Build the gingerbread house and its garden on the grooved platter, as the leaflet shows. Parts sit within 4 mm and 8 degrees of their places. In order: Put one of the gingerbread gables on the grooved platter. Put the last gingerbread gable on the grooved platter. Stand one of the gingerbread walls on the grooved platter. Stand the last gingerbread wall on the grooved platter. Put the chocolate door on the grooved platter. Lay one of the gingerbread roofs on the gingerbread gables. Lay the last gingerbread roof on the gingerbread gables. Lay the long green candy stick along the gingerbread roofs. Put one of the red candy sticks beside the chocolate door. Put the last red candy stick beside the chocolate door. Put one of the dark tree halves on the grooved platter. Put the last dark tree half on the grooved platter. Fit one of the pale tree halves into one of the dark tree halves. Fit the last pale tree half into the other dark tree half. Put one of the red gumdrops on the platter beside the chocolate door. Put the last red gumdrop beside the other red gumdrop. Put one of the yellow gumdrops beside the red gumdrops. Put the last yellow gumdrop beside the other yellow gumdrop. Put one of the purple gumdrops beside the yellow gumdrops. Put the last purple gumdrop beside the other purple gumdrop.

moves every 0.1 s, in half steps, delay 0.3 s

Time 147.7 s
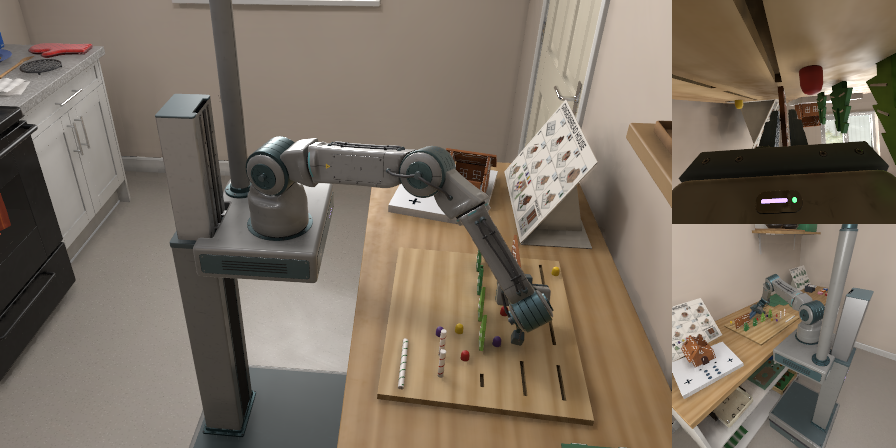C533 R605733540518544588402502519006e545653533

hold
hold
hold
hold
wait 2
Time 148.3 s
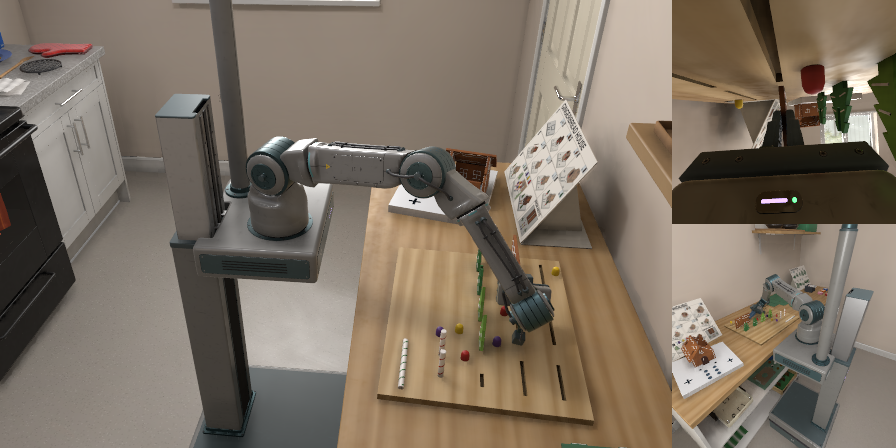C533 R605733540518544588402502518006e545653533

R500496500
R500494500
R500488500
R500484500
R500480500
R500478500
R500478500
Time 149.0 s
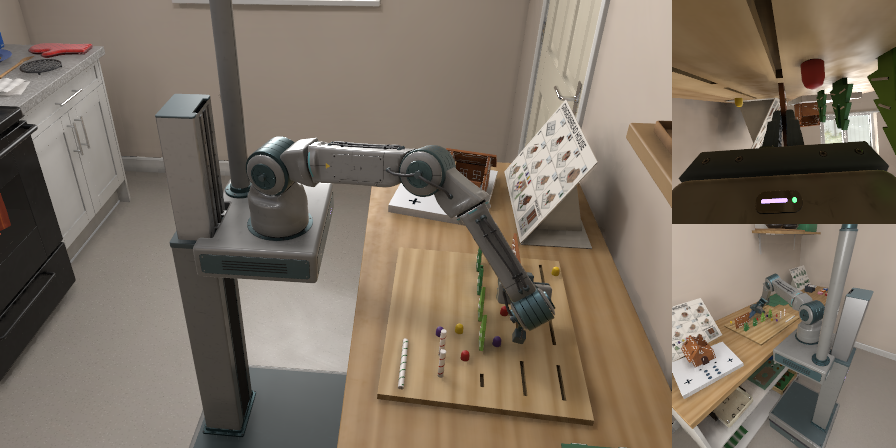C533 R605731540517544588402502518006e545652533

R500480500
R499482501
R499484501
R500488500
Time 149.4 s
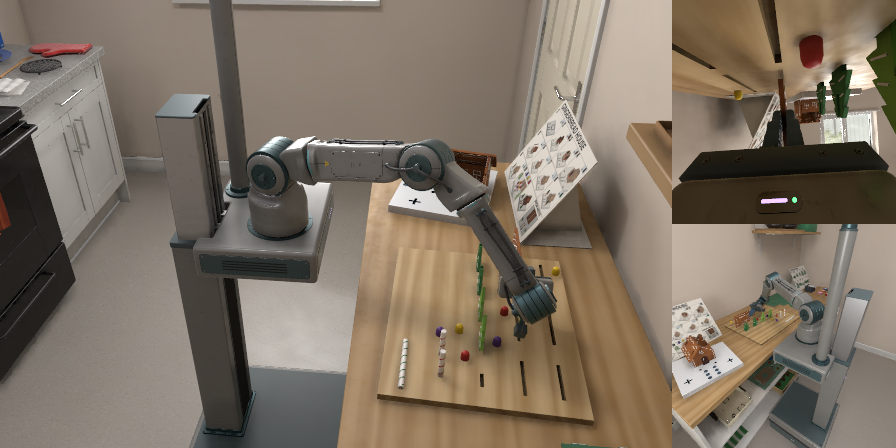C533 R605727540517544588402502518006e545649534

R500492500e504496507
hold
hold
hold
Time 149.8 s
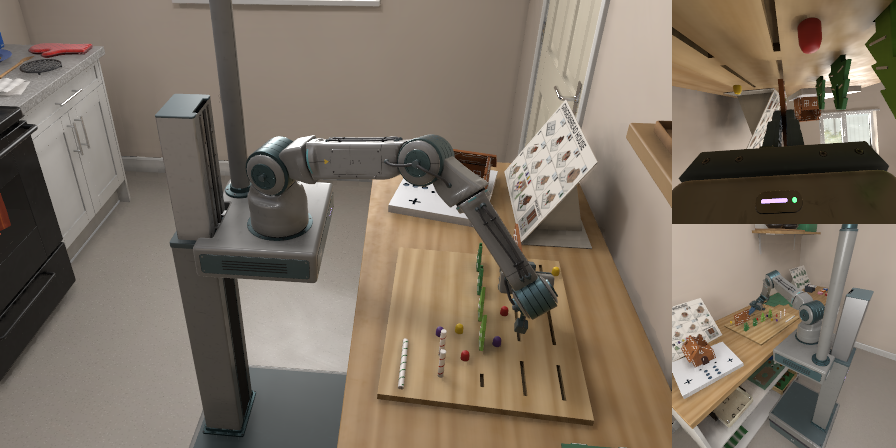C533 R605724540517544588402502518006e544647534

hold
R500494500
R500488500
R499480499
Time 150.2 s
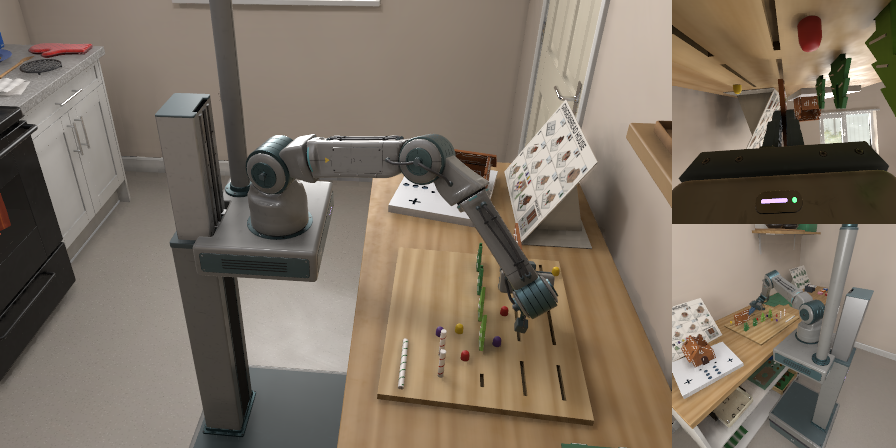C533 R605724540517544588402502518006e545646535

R499472499
R500464500
R501458499
R500448500
